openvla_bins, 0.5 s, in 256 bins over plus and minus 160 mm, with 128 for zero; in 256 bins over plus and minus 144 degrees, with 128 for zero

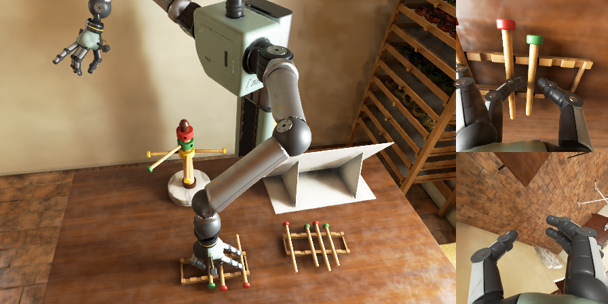R -541 -311 1247, -40 84 36, -43 17 -89, 48, tips 0 -34 145, 23 32 146, 0 31 147, -23 102 129. L -62 368 1084, -2 73 68, -99 8 -12, 18, tips 0 19 145, 23 -101 131, 0 -17 147, -23 -103 129. Base. Camera 1036, 2 -73 -68

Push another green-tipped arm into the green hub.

128 128 128 128 128 128 96 128 128 128 128 128 128 128 128 128 128 128 128 128 128 128 128 128 128 16 128 124 128 128 128 128 128 133 128 128 128 128 128 128 128
